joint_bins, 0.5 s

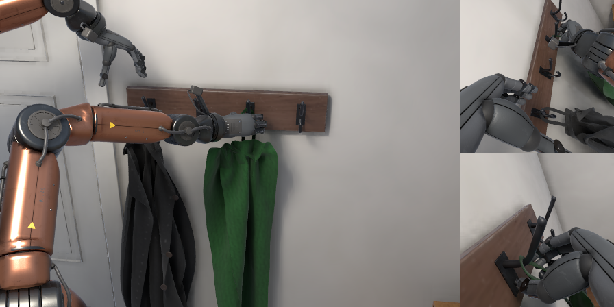R joints -70 69 -76 89 31 -7 93, 672 39 1594, 82 49 -29, 54 -84 9, 23, tips 11 21 104, 17 57 105, 3 57 105, -10 55 102. L joints -15 -5 13 89 -33 71 25, 400 156 1726, 0 0 -100, -100 0 0, 81, tips 13 10 103, 18 -89 104, 3 -89 105, -11 -90 102. Torso joints 511. Camera -92 -838 2098, 55 70 -46, 78 -62 0

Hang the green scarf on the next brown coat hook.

126 126 130 134 127 124 127 114 129 123 128 128 132 128 128 132 128 128 133 128 128 128 128 128 128 128 128 255 128 128 128 128 128 128 128 128 128 128 128 128 128
